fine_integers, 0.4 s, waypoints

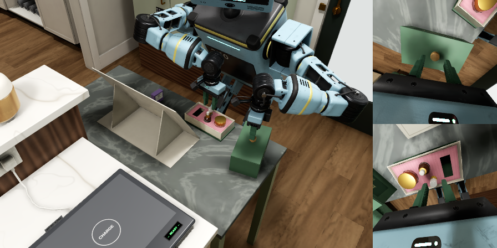R 349 76 93, 0 0 -100, -5 -100 0, 34. L 408 323 138, 0 0 -100, -95 -30 0, 47. Base. Camera 1226 692 1022, -54 -46 -70, -65 76 0
34948,7567,9273,31385,-737,40,3384,40802,32287,13760,25334,-18547,36,4684,0,0,0

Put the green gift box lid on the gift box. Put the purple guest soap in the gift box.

36457,-121,11244,31372,-743,23,3683,40686,32299,12597,25347,-18545,26,4684,-1,-12,0
